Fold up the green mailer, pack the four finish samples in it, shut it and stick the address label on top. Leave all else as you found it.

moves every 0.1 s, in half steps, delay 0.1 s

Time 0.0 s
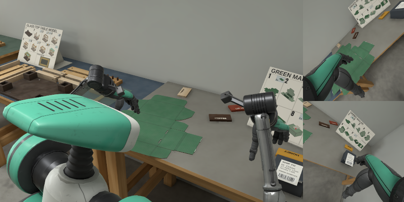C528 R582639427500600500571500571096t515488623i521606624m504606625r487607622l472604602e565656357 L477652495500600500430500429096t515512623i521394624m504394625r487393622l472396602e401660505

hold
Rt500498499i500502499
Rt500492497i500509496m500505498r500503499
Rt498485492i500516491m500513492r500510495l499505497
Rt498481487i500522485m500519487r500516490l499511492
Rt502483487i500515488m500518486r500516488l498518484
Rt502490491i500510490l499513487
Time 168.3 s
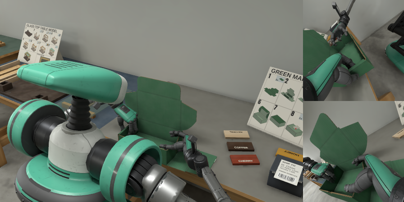C528 R517688505417522551551495586074t516503625i524592626m508593625r490541562l479540556e555670378 L473697531501600502413499550006t517465625i523445624m506444623r489457554l478459551e382685525

R498504500498502502500t499498500 L496534501491500503500t502465483i498512495m499510495l501500501
R496504497498504502500l500499501 L495532503491502503500t503464482l501500500
R495504495497504504500t499500500 L495528503491502503500t503463481i497513494m499510494
R495504495497506504500t499504500i500498500m498497500 L495524505493504503500t503463482
R493504495498506502500t499508500i500496500m498494500r500500497l501501498 L497522506493504503500
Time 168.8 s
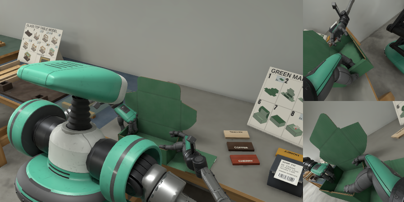C528 R517688504418522553553495584076t516502625i524593626m508594625r490541564l478539558e554669376 L473697531500600501415499552003t517464625i523445624m505445623r489457554l478459551e383685526

R493504495498506502500t499507500 L497518506494504501500m500510495
R493504495500506502500t499502500i500499500m499497500l501501498 L497516508494502501500
R495504495t499496500i500502500m499500500r500500497l500500498 L499514508494502501500
R494504497498504502500t499494500m499502500r500501498 L499512508
R496504499498502502500t499494499r500500499 L499512506494500501500
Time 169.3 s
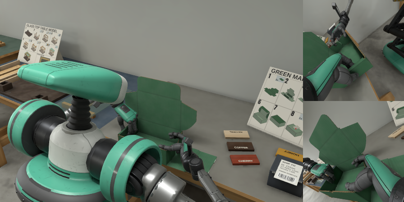C528 R516688503421522557557495582067t516509625i524590626m507591625r490541560l479540554e554667374 L473697531500600501417499556003t517462625i522444624m506445623r489457555l478459551e384685526

Rt499495499i500502499r500500501l500500501
Rm499501500r500499503l500500502
Rt499495500
Ri500501500r500500503l501500502
Rt499494499
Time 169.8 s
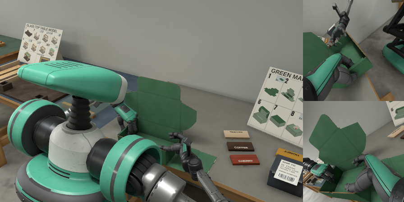C528 R515688503421522557558496581072t516506625i524593625m507592625r490541563l479540556e554667374 L473697531500600500418500557003t517463625i522444625m506445623r489456555l478459551e384685526

Rl500499502 L501510506
Rr500500501 L501508506
R498504500 L501504506496500501500
R496504497 L499502504
Rm499501500 L499500504496502501500
R497502495r500500501
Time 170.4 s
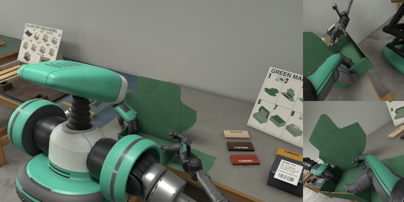C528 R515689503421522558558496581072t517506625i524593625m507592625r490541564l478539558e554667374 L473697532500600500418500557003t517462625i522443625m506444623r489456555l478459551e385685526

R495502495t498495500
hold
hold
hold
R498504498
hold
